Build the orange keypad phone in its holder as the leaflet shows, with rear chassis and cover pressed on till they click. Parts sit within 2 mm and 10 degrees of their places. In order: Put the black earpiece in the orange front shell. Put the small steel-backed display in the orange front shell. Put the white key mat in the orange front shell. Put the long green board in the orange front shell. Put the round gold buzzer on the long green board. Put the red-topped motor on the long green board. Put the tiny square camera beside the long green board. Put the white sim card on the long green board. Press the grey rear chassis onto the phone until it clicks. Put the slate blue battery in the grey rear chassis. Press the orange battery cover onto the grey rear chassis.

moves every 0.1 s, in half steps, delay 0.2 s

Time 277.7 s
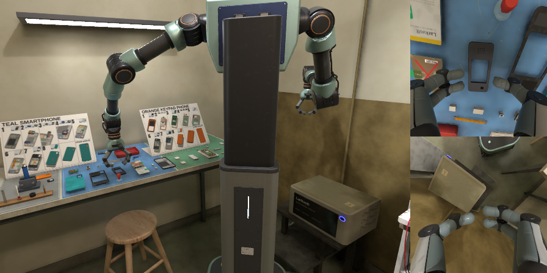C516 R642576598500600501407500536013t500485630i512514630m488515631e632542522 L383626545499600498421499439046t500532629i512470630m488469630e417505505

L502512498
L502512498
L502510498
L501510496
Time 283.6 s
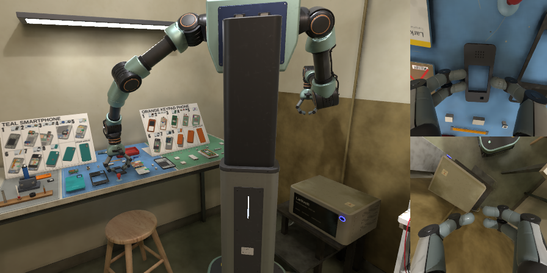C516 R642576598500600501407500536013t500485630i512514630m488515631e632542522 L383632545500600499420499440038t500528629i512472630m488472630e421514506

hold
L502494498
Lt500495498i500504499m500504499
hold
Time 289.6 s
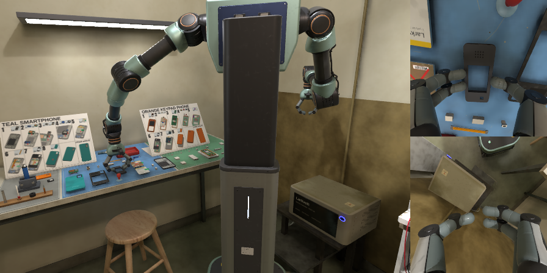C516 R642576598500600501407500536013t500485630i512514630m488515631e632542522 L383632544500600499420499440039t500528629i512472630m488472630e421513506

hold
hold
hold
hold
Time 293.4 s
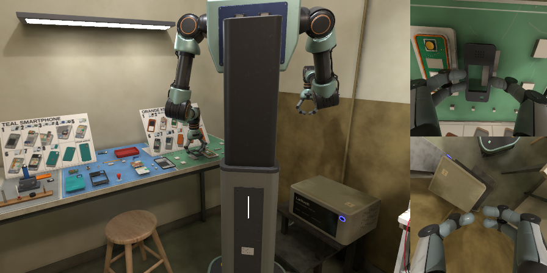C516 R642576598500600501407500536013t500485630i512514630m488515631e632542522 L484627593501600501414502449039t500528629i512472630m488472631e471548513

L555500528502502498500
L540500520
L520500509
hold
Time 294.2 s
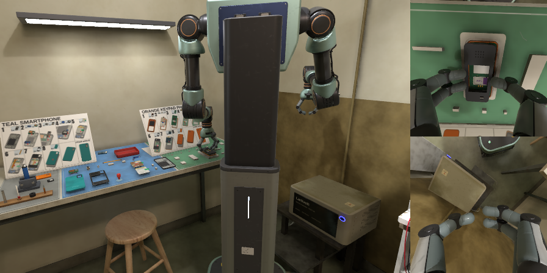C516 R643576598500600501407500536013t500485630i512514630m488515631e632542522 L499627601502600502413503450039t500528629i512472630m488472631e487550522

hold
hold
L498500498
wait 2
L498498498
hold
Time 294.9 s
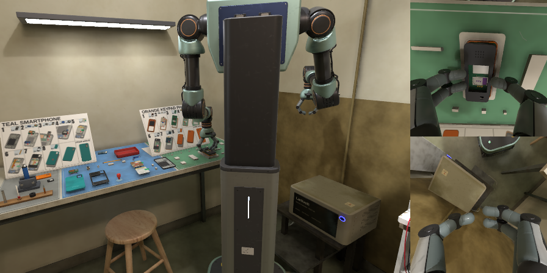C516 R643576598500600501407500536013t500485630i512514630m488515631e632542522 L499628601502600502413503450039t500528629i512472630m488472631e487550522

hold
L499498496
L497498494500498500500
L497500492
L497500492498498500500
hold
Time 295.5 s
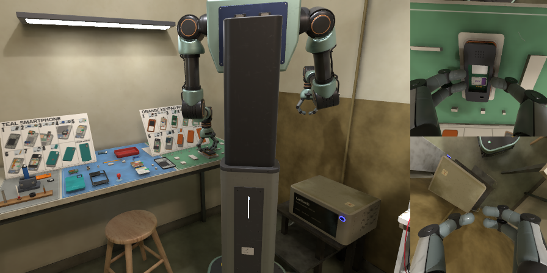C516 R643576598500600501407500536013t500485630i512514630m488515631e632542522 L499628600502600502414503450039t500528629i512472630m488472631e487550521

hold
hold
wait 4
L500500500
hold
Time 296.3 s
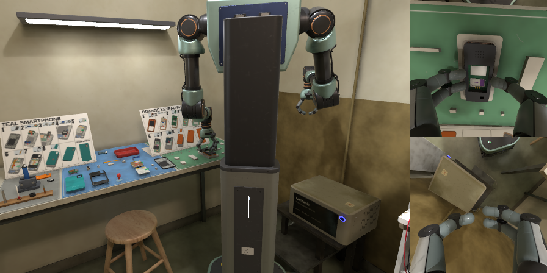C516 R643576598500600501407500536013t500485630i512514630m488515631e632542522 L499628600502600501414502449039t500528629i512472630m488472631e487550521

hold
L498498498
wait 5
L500500498
hold
L500502498
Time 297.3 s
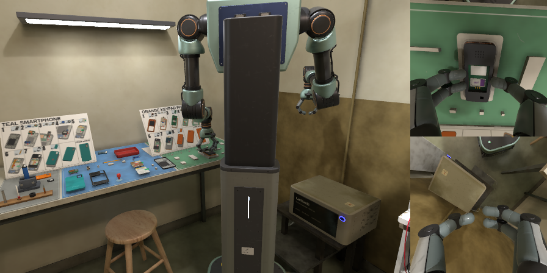C516 R643576598500600501407500536013t500485630i512514630m488515631e632542522 L499628600502600501414502449039t500528629i512472630m488472631e487550521

L500502500
hold
hold
hold
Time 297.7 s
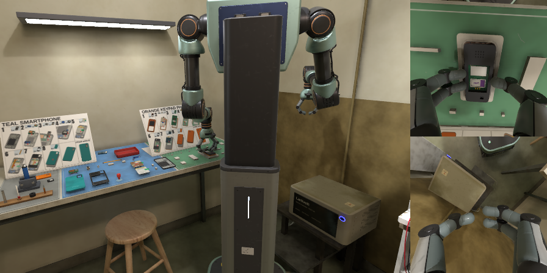C516 R643576598500600501407500536013t500485630i512514630m488515631e632542522 L499628600502600501414502449039t500528629i512472630m488473631e487550521

hold
hold
hold
hold
hold
hold
L500502498
L500504498
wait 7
L498502500
hold
hold
L498504500
hold
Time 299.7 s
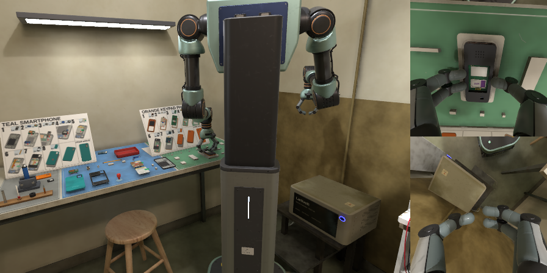C516 R643576598500600501407500536013t500485630i512514630m488515631e632542522 L499629600502600501414502449039t500528629i512473630m488473630e487550522

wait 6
Lt500495499i500503499m500504498
L498506500t500491498i500506498m500507497
Lt500490498i500507498m500508497
L496508501
hold
L496510501
hold
hold
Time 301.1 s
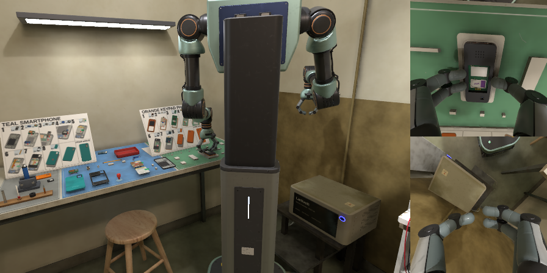C516 R643576598500600501407500536013t500485630i512514630m488515631e632542522 L499629600502600501414502449039t500528629i512473630m488473630e487550522

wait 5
L496512501t500487496i500509497m500510496
L498514500i500510497m500511496
L498516500t500486495m500511497
L498518500
hold
L496520501
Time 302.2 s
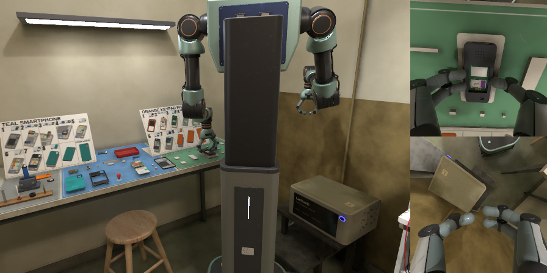C516 R643576598500600501407500536013t500485630i512514630m488515631e631542522 L499629600502600501414502449039t500528629i512472630m488473630e487550522

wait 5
L496516501t500487497i500509498m500509498
L496512501t500489497i500508498m500508498
L496508503t500491498i500506499m500506499
L498504502t500492498i500505499m500505499
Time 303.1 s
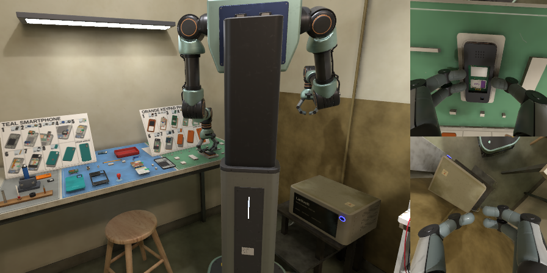C516 R643576598500600501407500536013t500485630i512514630m488515631e632542522 L499629600502600502414502449039t500528628i512472629m488473630e487550522

L498500502t500493498
L498498500t500493499i500504500m500504500
L498496500t500494499
L498496500
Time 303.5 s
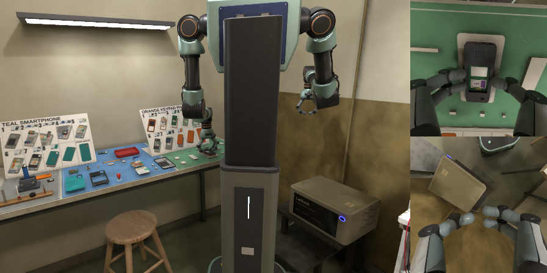C516 R643576598500600501407500536013t500485630i512514630m488515631e632542522 L499629600502600501414502449039t500528629i512473630m488473630e487550522

L498496502
L498494502t500495498i500503498
Lm500503498
hold
hold
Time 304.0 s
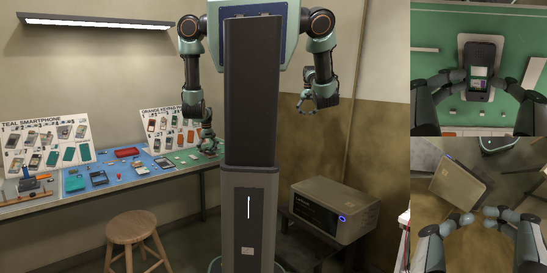C516 R643576598500600501407500536013t500485630i512514630m488515631e632542522 L499628600502600501414502449038t500528630i512473631m488473631e487550522

Li500503499
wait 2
L498500500
L498502502
L498504502
L498504502
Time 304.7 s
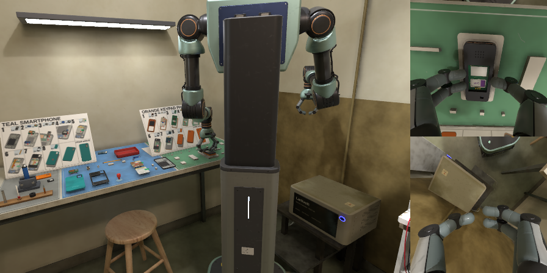C516 R643576598500600501407500536013t500485630i512514630m488515631e632542522 L499628600502600501414502449039t500528630i512472630m488472630e487550522

hold
hold
hold
Lt500498500i500502500m500502500
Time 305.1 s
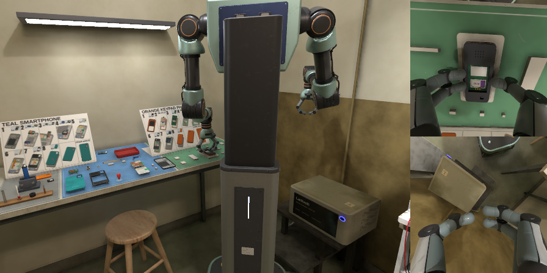C516 R643576598500600501407500536013t500485630i512514630m488515631e632542522 L499629600502600501414502449039t500528629i512472630m488472630e487550522

Lt500500501i500500501m500500501
Lt500502500i500498500m500498500
Lt500503500i500497500m500497500
hold
Li500499500m500499500
hold
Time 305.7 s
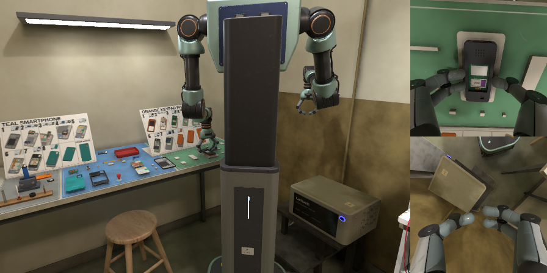C516 R643576598500600501407500536013t500485630i512514630m488515631e632542522 L499629601502600501414502449042t500530629i512471630m488471630e487550522

hold
Lt500501500
hold
Lm500499500
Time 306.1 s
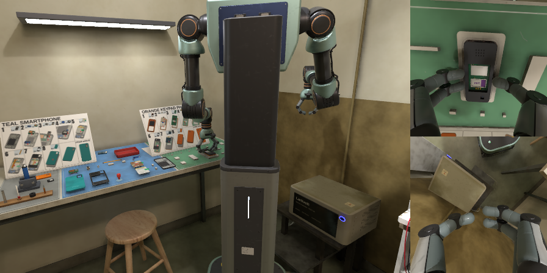C516 R643576598500600501407500536013t500485630i512514630m488515631e632542522 L499629601502600501414502449044t500531629i512470630m488470630e487550522

hold
Li500499500
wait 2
L499480496498500502500
L499462496499498504500
L495442491499488504500
L487432484498478502500
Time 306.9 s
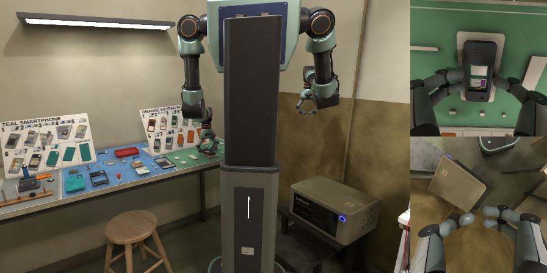C516 R643576598500600501407500536013t500485630i512514630m488515631e632542522 L499628601501600501414501449046t500532629i512469630m488469630e487550522

L481428481498472500500
L481432479498468500500
L481436479500466500500
L480444477500468500500
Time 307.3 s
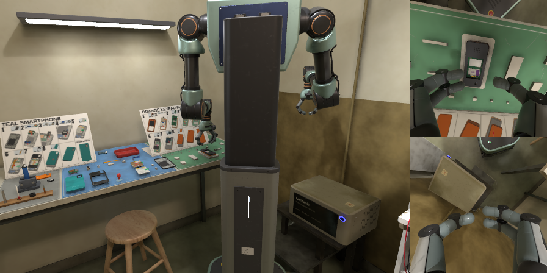C516 R643576598500600501407500536013t500485630i512514630m488515631e632542522 L496615598499600500421499439046t500532629i512469630m488469630e485550518

L478448475500468500500
L474446474498468500500
L472446474498468500500
L472452476500468500500
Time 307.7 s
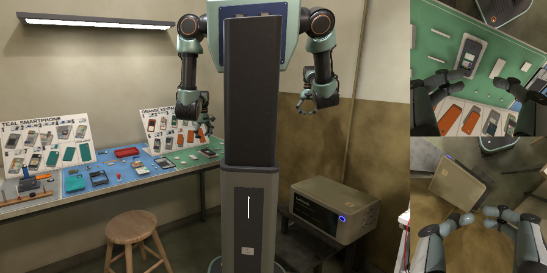C516 R643576598500600501407500536013t500485630i512514630m488515631e632542522 L492603593499600500438500422046t500532629i512469630m488469630e480550514

L470456476500468500500
L468458475500468500500
L466462475500468500500
L466464475500468500500
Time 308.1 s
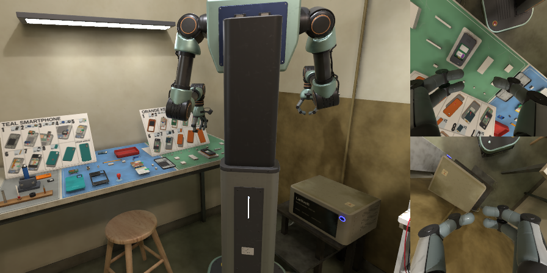C516 R642576598500600501407500536013t500485630i512514630m488515631e632542522 L487593588499600500457500410046t500532629i512469630m488469630e470548511

L467466473500468498500
L467470471498468498500
L469478472498472500500
L472484478500476500500
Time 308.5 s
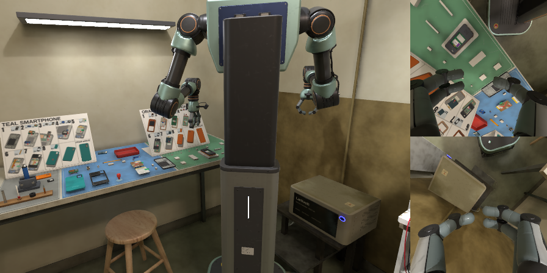C516 R642576598500600501407500536013t500485630i512514630m488515631e632542522 L480586582500600500478500402046t500532629i512469630m488469630e455543509

L479490483500480500500
L484492486500486500500
hold
L497498494
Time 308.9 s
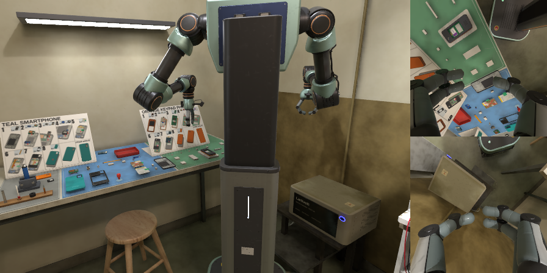C516 R642576598500600501407500536013t500485630i512514630m488515631e632542522 L475583578500600499495499400046t500532629i512469630m488469630e440534508

hold
hold
hold
hold
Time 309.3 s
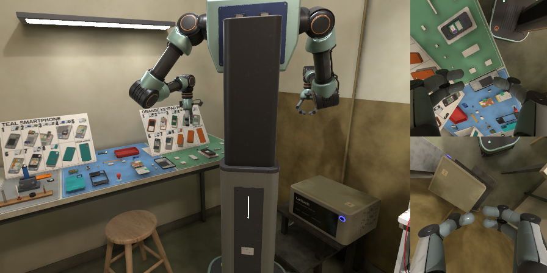C516 R642576598500600501407500536013t500485630i512514630m488515631e632542522 L474582576500600499499499400046t500532629i512469630m488469630e437531508

B499502499
B495510497
B490521495
B485533492
B481542490
B478551487
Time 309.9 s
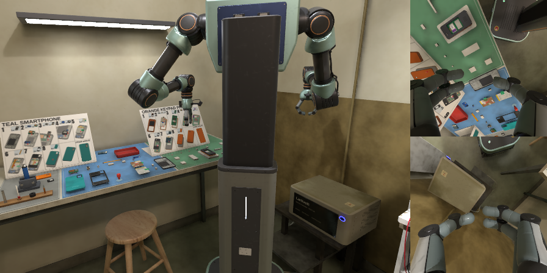C516 R641577597499600501407499537013t500485630i512514630m488515631e628542520 L472582576499600499498499400046t500532629i512469630m488469630e433531508

B475557485
B473561484
B472563484
B472563484
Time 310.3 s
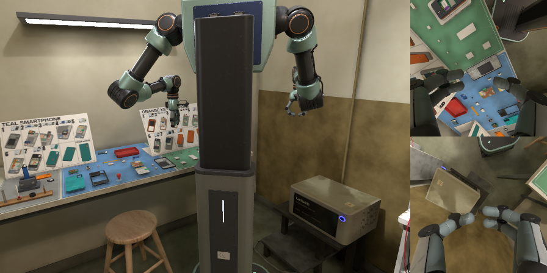C516 R622576587500600501408500540013t500485630i512514630m488515631e608542512 L452582573500600499495499400046t500532629i512469630m488469630e412531506

B474560485
B475557486
B478549487
B481541489
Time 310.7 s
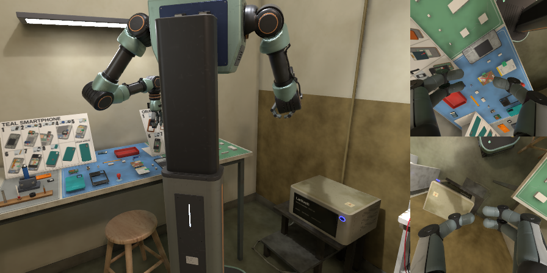C516 R599576577500600501410500544013t500485630i512514630m488515631e582542502 L429582570500600499490499401046t500532629i512469630m488469630e387531505

B486531492
B492519495
B497508498
hold
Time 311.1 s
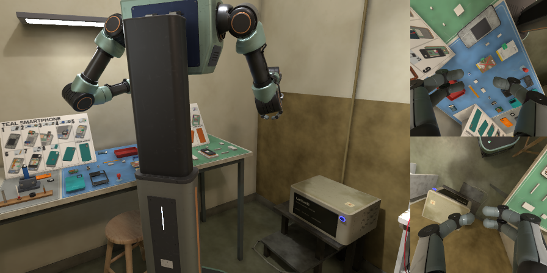C516 R582576571501600501412500547013t500485630i512514630m488515631e564542497 L412582569500600499487499401046t500532629i512469630m488469630e369532505

hold
hold
hold
hold
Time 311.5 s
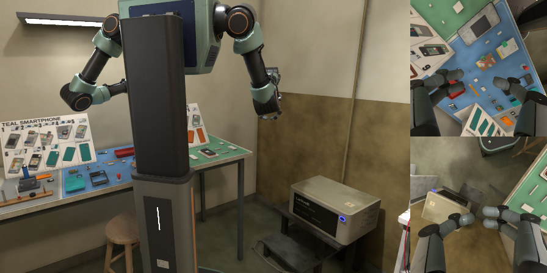C516 R582576570500600501412500547013t500485630i512514630m488515631e562542496 L412582569500600499487499401046t500532629i512469630m488469630e367532506

hold
hold
L502498500
hold
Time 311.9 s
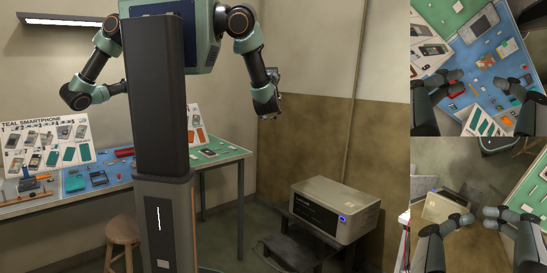C516 R581576570500600501412500547013t500485630i512514630m488515631e561542496 L411582569500600499487499401046t500532629i512469630m488469630e366531506

hold
R499500496 L499502496
R499510496e500512500 L497512496e500514500
R500526498e500528502 L500526498e500528502
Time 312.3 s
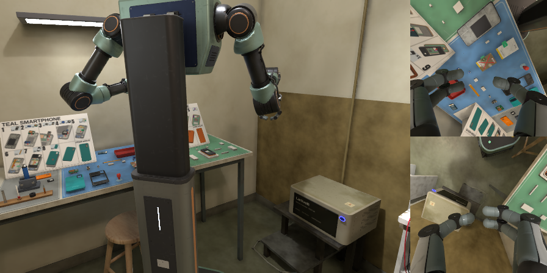C516 R582576570500600501412500547013t500485630i512514630m488515631e561542496 L411582569500600499487499401046t500532629i512469630m488469630e366531506

R500540498e498542502 L500538498e500542502
R500548500e498544500 L502548500e506550497
R500552498e498546498 L500552498e507552495
R500550498e498546498 L500550498e506550497
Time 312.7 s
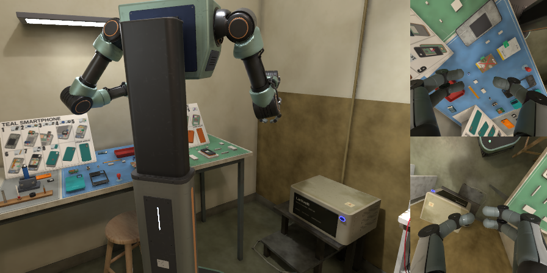C516 R581581570500600501412500547013t500485630i512514630m488515631e561547496 L411587569500600499487499401046t500532629i512469630m488469630e367536505

R500544498e500544500 L500544498e502546500
R500542498e500544502 L500542498e500546502
R500544498e500544500 L500542498e502546500
R500542498e500544500 L500542498e502546500
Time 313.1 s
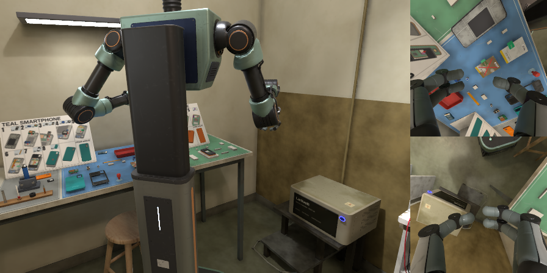C516 R581592570500600501412500547013t500485630i512514630m488515631e561556496 L411598569500600499487499401046t500532629i512469630m488469630e368546505

R500540498e500544502 L500540498e500544502
R500538498e500544502 L500540498e498544502
R500540498e500544502 L500540498e500544502
R500540498e500544502 L500540498e500544502
